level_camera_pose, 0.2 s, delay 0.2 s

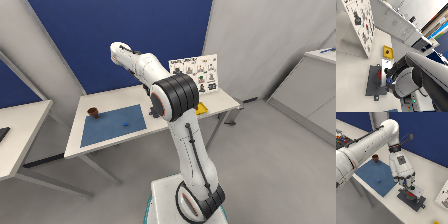R -84 445 572, 0 100 0, 99 0 -10, 15, tips 22 46 176, 34 82 179, 9 82 178, -15 60 79, -31 59 72. Camera 592, 0 72 70, 100 0 0
R479611393500600500599500490015t500500500i500500500m500500500r500500500l500500500

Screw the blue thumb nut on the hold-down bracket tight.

R478611393500600500599500490021t500497500i499503500m500504500l500500501
